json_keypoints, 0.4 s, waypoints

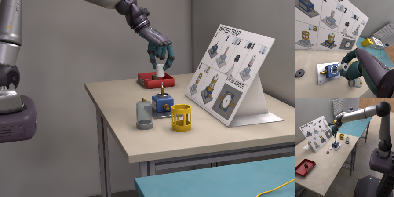R 581 7 163, 0 0 -100, 80 -60 0, 18, tips 15 29 124, 23 60 125, 6 65 125, -11 43 56, -22 41 51. Base. Camera 137 -1566 494, 23 94 -26, 97 -25 -3
{"arm": {"points": [581.3, 6.9, 282.7, 565.5, 18.7, 162.8, 596.3, -4.3, 162.6], "thumb": [14.7, 28.6, 124.2], "index": [23.4, 59.6, 125.1], "middle": [5.9, 64.5, 124.9], "ring": [-10.5, 43.0, 55.7], "little": [-22.0, 41.5, 51.1]}, "base": [0.0, 0.0, 0.000]}

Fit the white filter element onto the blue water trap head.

{"arm": {"points": [583.8, 1.8, 271.4, 574.0, 9.3, 151.5, 593.3, -5.2, 151.4], "thumb": [16.8, 47.1, 118.2], "index": [21.6, 50.0, 121.5], "middle": [5.8, 54.7, 121.3], "ring": [-10.3, 42.6, 55.7], "little": [-21.5, 41.4, 51.1]}}
